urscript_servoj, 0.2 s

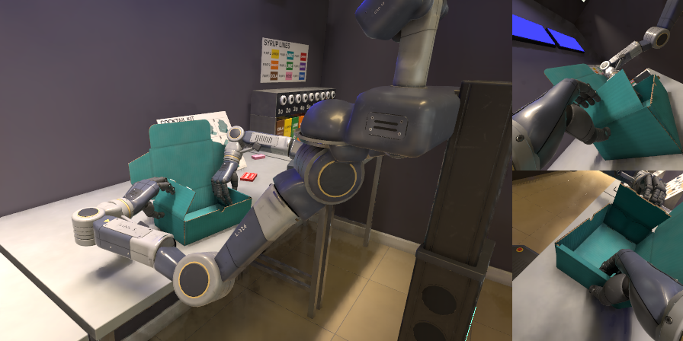R joints 5 70 -50 35 85 -95 -68, 553 -26 917, -24 -3 -97, -10 99 -1, 3, tips 15 37 124, 19 55 126, 4 54 125, -12 51 121, -27 51 108. L joints 47 49 -39 51 -61 91 90, 560 231 987, 25 -77 -59, -14 57 -81, 55, tips 15 -12 124, 21 -81 125, 3 -82 125, -12 -82 122, -27 -84 109. Torso joints 580. Base. Camera -174 708 1368, 61 -73 -31, -75 -65 4
servoj([0.0897, 1.2169, -0.8729, 0.6026, 1.4837, -1.6544, -1.1818]) # right
rq_move(247) # right
set_thumb([0.015, 0.037, 0.124]) # right
set_index([0.019, 0.055, 0.126]) # right
set_middle([0.004, 0.054, 0.125]) # right
set_ring([-0.012, 0.051, 0.121]) # right
set_little([-0.027, 0.051, 0.108]) # right
servoj([0.8180, 0.8479, -0.6744, 0.8862, -1.0639, 1.5934, 1.5693]) # left
rq_move(110) # left
set_thumb([0.015, -0.012, 0.124]) # left
set_index([0.021, -0.081, 0.125]) # left
set_middle([0.003, -0.082, 0.125]) # left
set_ring([-0.012, -0.082, 0.122]) # left
set_little([-0.027, -0.084, 0.109]) # left
set_torso([0.580])
set_base([0.000, 0.000, 0.0000])

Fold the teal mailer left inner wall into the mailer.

servoj([0.0802, 1.2146, -0.8749, 0.5747, 1.4818, -1.6490, -1.1956]) # right
rq_move(254) # right
set_thumb([0.013, 0.070, 0.108]) # right
set_index([0.020, 0.033, 0.115]) # right
set_middle([0.004, 0.048, 0.123]) # right
set_ring([-0.012, 0.047, 0.120]) # right
servoj([0.7512, 0.9111, -0.6875, 0.7703, -1.0471, 1.6621, 1.5222]) # left
rq_move(107) # left
set_index([0.021, -0.084, 0.125]) # left
set_middle([0.004, -0.082, 0.125]) # left
set_little([-0.027, -0.085, 0.109]) # left
set_base([0.000, 0.000, -0.0003])
